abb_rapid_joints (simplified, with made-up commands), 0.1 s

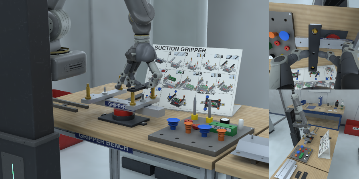R joints 69 16 26 141 -26 29 -121, 298 -244 154, 0 -2 -100, 8 100 -2, 25, tips 0 -26 157, 30 103 173, 0 22 159, -30 95 176. Torso joints 900. Base. Camera -1139 -1152 555, 81 53 -24, 55 -84 -1
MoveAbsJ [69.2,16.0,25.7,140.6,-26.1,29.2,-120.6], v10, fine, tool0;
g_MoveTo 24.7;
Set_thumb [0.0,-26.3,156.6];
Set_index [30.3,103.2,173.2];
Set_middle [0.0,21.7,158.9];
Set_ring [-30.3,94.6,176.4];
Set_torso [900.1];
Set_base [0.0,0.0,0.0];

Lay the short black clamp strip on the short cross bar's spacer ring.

MoveAbsJ [68.7,16.5,25.1,140.8,-26.7,28.2,-119.4], v30, fine, tool0;
g_MoveTo 10.1;
Set_thumb [0.0,-8.4,146.7];
Set_index [30.3,108.1,169.8];
Set_middle [0.0,-5.4,142.9];
Set_ring [-30.3,94.5,176.5];
